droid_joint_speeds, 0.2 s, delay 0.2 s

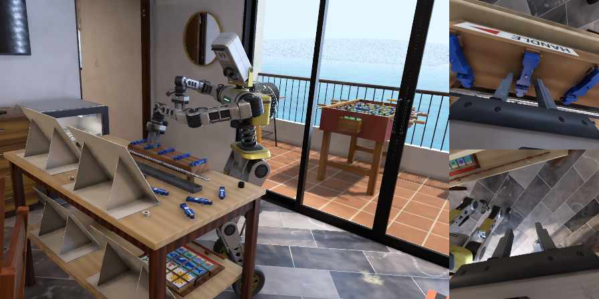R joints 81 86 -66 131 -81 102 15, 299 -330 188, 0 0 -100, 51 -86 0, 46. L joints 75 -12 -81 57 54 -94 96, 511 -85 66, 25 15 -96, -50 87 0, 46. Torso joints 429. Base. Camera 782 1778 610, -34 -90 -29, -94 34 5

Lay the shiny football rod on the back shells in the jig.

[0.00, 0.00, 0.00, 0.00, 0.00, 0.00, 0.00, 0.58, 0.07, 0.01, 0.06, 0.06, 0.04, -0.09, 0.00, 0.58, 0.000, 0.000, 0.000, 0.00]
